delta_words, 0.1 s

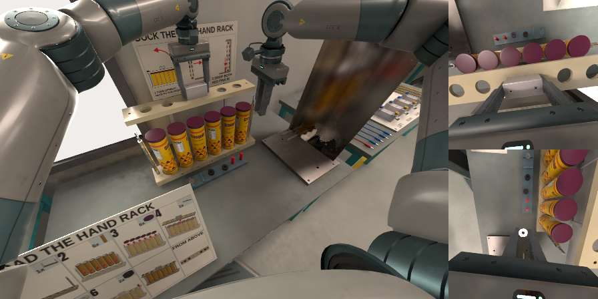R 135 313 491, 0 100 0, -37 0 93, 23. L -117 286 583, -1 100 0, -87 -1 -50, 90. Base. Camera 625, 0 74 68, 100 0 0

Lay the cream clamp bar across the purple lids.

R right 0 tipaway 0 close 10 L right 10 up 1 near 20 tipaway 0 close 20 B500500500
